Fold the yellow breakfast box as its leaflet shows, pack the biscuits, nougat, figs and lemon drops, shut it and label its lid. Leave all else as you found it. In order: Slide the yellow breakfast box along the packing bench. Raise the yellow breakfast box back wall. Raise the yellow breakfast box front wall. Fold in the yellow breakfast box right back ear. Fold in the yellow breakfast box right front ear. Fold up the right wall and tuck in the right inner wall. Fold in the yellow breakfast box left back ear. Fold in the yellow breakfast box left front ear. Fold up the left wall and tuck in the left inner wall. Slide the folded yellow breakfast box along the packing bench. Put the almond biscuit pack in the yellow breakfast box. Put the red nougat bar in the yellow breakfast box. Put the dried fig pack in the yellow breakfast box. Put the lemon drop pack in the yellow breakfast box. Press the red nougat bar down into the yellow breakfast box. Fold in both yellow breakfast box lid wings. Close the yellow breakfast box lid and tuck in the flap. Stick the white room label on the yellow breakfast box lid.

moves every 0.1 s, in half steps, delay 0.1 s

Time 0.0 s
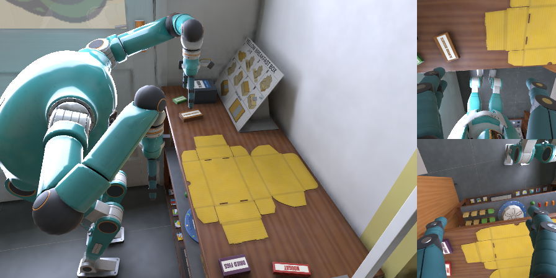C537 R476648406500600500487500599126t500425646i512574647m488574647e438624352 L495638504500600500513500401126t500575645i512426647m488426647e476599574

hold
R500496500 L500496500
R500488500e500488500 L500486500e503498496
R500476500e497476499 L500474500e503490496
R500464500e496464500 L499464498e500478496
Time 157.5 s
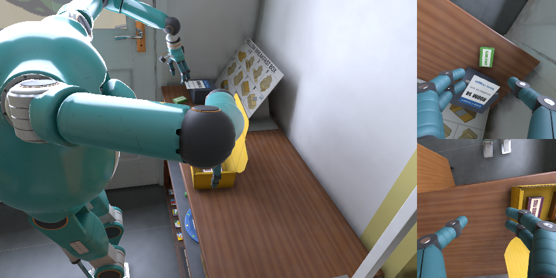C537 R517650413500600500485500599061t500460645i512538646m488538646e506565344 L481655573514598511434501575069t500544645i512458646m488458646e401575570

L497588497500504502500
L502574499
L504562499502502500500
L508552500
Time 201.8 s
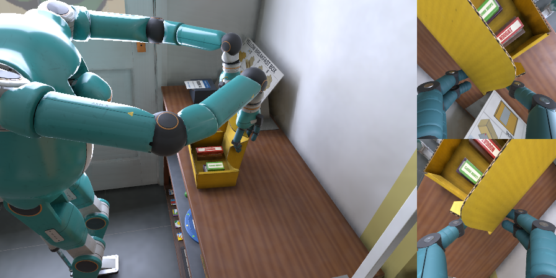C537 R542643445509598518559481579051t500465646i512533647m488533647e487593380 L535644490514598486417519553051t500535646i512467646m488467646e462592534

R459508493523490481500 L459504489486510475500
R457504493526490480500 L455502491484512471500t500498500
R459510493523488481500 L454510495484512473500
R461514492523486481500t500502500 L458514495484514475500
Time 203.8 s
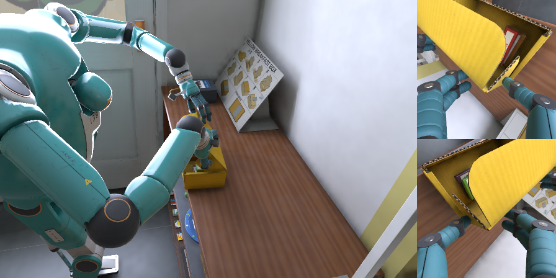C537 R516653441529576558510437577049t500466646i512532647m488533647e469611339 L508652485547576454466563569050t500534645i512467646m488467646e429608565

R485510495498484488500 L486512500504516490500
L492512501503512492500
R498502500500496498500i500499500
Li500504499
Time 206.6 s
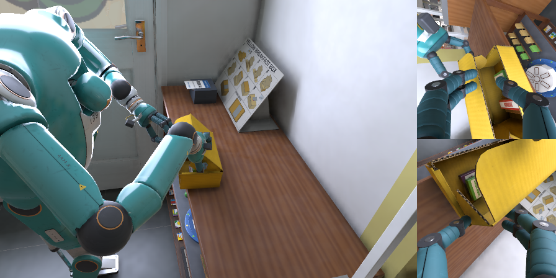C537 R512655440529574560501437577050t500466646i512533647m488533647e466613335 L482654454574547451461588525029t500524645i512477646m488477647e408645548

L530504505
R498502498498498500500 L519520505
R496502497 L510530504
R496504497498500500500 L509532506
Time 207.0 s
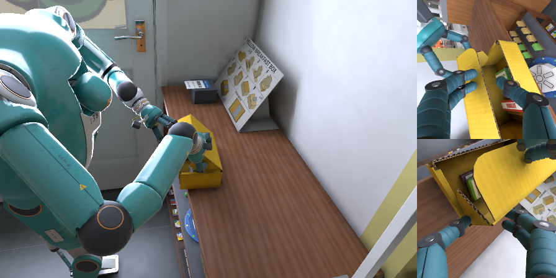C537 R512656439529575560501437578050t500466646i512533646m488533647e466613335 L487657455574547451461588526030t500524645i512477646m488476647e410644548

R496504497 L512530504
R498504500498500498500 L514528504
R498502500 L510520504m500503500
L506510503
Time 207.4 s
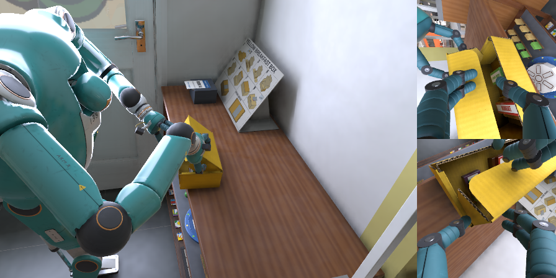C537 R511656439530575559500438579049t500466646i512532646m488533647e466613335 L489663456574547451461588526030t500524645i512477646m488475647e408645548

Ri500498500
Lm500503499
Ri500499501
R500500502498500500500 L498498500507500509500
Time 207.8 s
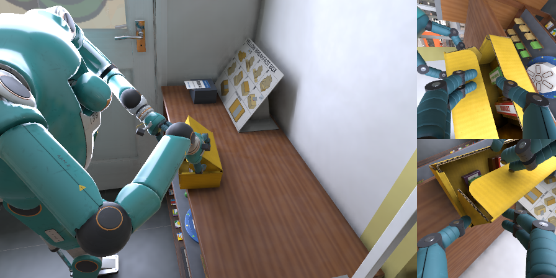C537 R511656439530575559501438579049t500466646i512532646m488533647e466613335 L489663456574547451461588526030t500524645i512477646m488477647e408645548

R498502502496500499500i500499500 L490494498516500527500m500502500
R496506501490500498500 L488498498519500531500
R492508499482500497500i500500499 L492512497513500518500
R490508498478500496500 L496522497503500505500
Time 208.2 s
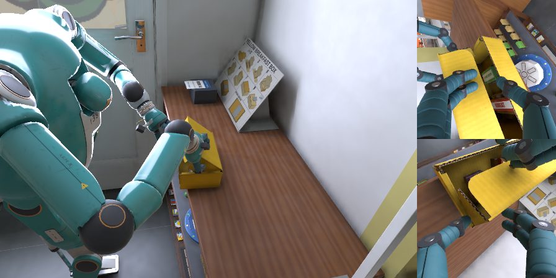C537 R510657439530578555500443582049t500466646i512532647m488533647e467613336 L487663456565563457448578534028t500524645i512477646m488479646e417641548

R490508498476500496500 L500524500498500498500m500499501
R492508501474500496500i500499500 L502524500495500493500m500498501
R492510501474500498500 L500522502492500489500
R492512501476500498500 L496516501490500486500m500497501e463510506
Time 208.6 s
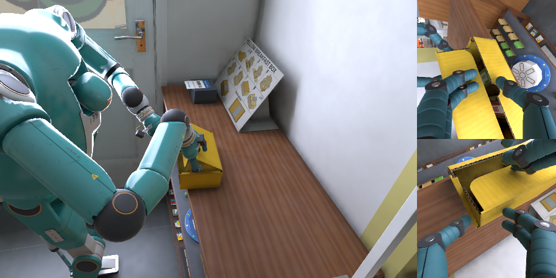C537 R508659438533586540499458591050t500466646i512533646m488533647e471611342 L487669456567560456450580533028t500524645i512477646m488480646e414643547

R492512501478500496500 L494510501494500489500m500496501e469508505
R496510501484500497500 L494504499495500493500m500495501
R498506500i500498501
L502500498m500495501
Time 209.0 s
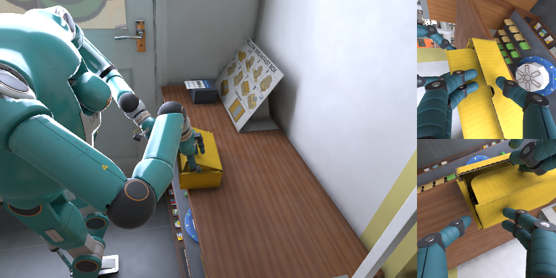C537 R507660438534590528498470595050t500466646i512533646m488533647e475610348 L486670456571553453456585529028t500524645i512477646m488479646e407645548

Lm500495501
Lm500494501
Ri500497500
R500504500496498499500 L500500500
R498510502486498498500 L494502499m500494501
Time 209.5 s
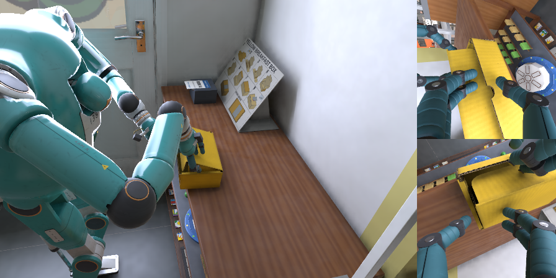C537 R507660438534590528498471596050t500466646i512534647m488533647e475610348 L486670456571553453456585529029t500524645i512477646m488478646e407646547

R496516501476500496500 L488504498
R495516503470500495500 L485504495m500496501
R495518503468500497500 L485502495m500500501
R497518504468502495500i500497499 Lm500503500
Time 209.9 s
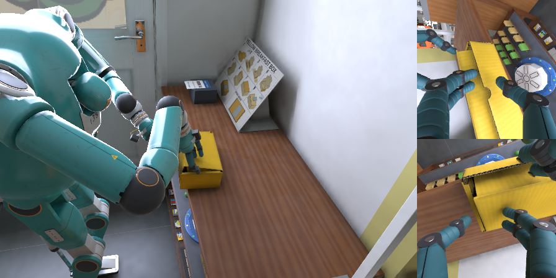C537 R506663438537592512497488599050t500466646i512534647m488533647e478609355 L483671455571553453456585529031t500524645i512477646m488473647e405646547

R499518504472500496500i500496499 Lm500504499
R500516502482500497500
R500514500490500498500
R500510498i500498500
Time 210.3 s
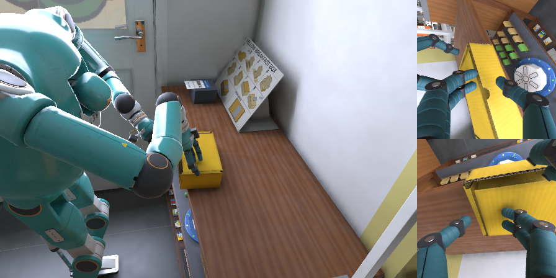C537 R506666439539592497498505600049t500466646i512532646m488533647e482609366 L482671455571553453456585529030t500524645i512477646m488476647e404647547

Ri500499500
hold
Ri500500501
L500500500
hold
Ri500501502 L502500500
R500498498e504490503 L510500502
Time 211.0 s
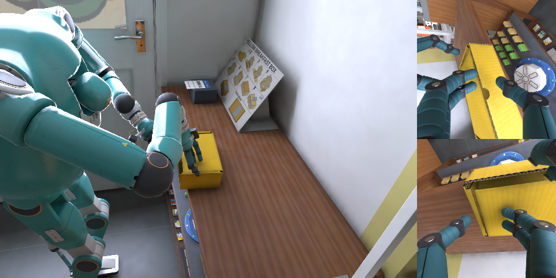C537 R506666439539592496497505600049t500466646i512532646m488533647e482609366 L482671455571553453456585529030t500524645i512477646m488477646e404647547

R500490498 L519500505
R502484500 L521498505
R504480503i500500499 L521498505
R510484500 L526500504
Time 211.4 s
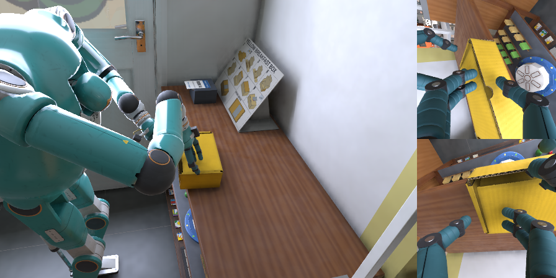C537 R506664438539592495497506600050t500466646i512533648m488533647e482607366 L486671456571553453456585529030t500524645i512477646m488477646e406646547

R521492497 L530502503
R527496496 L532500503
R527496494 L532498503
R525496494 L534498505
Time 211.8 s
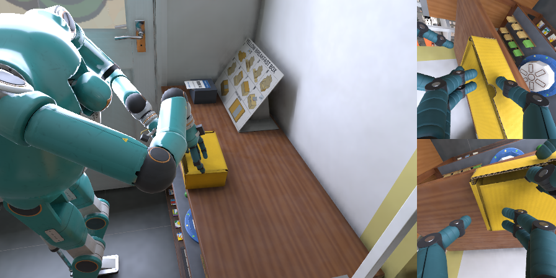C537 R510662438539592496497506600050t500466646i512533647m488533647e483605366 L492671456571553453456585529030t500524645i512477646m488477646e411644547

R525496494 L530500505
R515498496 L518500503
R504500499
hold
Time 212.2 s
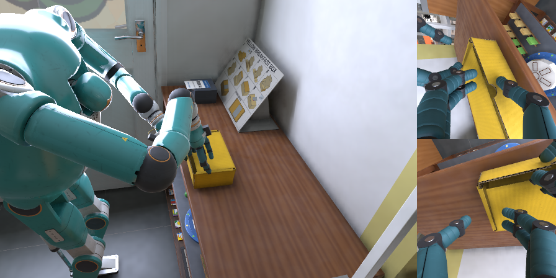C537 R515661437539592496497506600050t500466646i512533647m488533647e483604365 L498671457571553453456585529030t500524646i512477646m488477646e415643547

hold
R511476469499502504500t500502500i500499500m500499500 L480490509t500505500i500495500m500495500
R521452434501504508500t500508498i500495499m500494499 L462478520
R526456413506508515500t500504500i500497500m500496500 L466470545499494496500m500496500e459482540
